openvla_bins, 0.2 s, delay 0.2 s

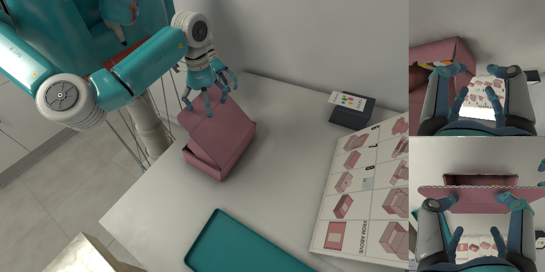R 7 -97 587, 18 67 72, 97 -24 -3, 83, tips 0 -48 123, 49 0 123, 0 48 123, -48 0 123. L 89 -180 768, 47 86 18, 29 -35 89, 51, tips 0 32 123, 32 0 123, 0 -32 123, -32 0 123. Base. Camera 605, -11 -64 -76

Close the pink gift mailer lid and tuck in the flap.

128 128 128 128 128 128 170 128 128 128 128 128 128 128 128 128 128 128 128 135 133 128 112 119 141 148 128 132 128 132 128 128 128 124 128 123 128 128 128 128 128
